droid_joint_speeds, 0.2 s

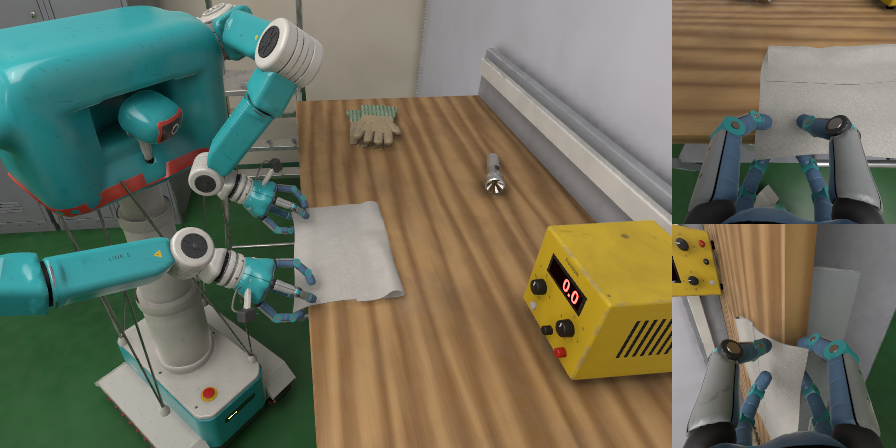R joints 65 37 -82 101 16 -35 -69, 526 0 824, 58 60 -54, -78 22 -59, 42, tips 0 -27 123, 28 0 123, 0 28 124, -29 0 123. L joints 106 7 -124 120 -108 96 139, 351 175 823, 58 60 -55, 78 -22 59, 40, tips 0 27 123, 27 0 123, 0 -26 123, -26 0 123. Torso joints 401. Camera 935 -406 1413, -51 62 -60, 77 64 0

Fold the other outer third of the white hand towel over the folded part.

[0.01, 0.03, 0.00, 0.05, 0.01, -0.02, 0.00, 0.75, 0.000, 0.038, 0.000, -0.019, 0.000, 0.000, 0.000, -0.020, 0.000, 0.016, 0.000, 0.000, 0.03, 0.01, 0.03, 0.04, 0.03, 0.02, 0.01, 0.75, 0.000, -0.011, -0.001, -0.012, 0.000, -0.001, 0.000, 0.012, -0.001, 0.012, 0.000, -0.001, 0.000]
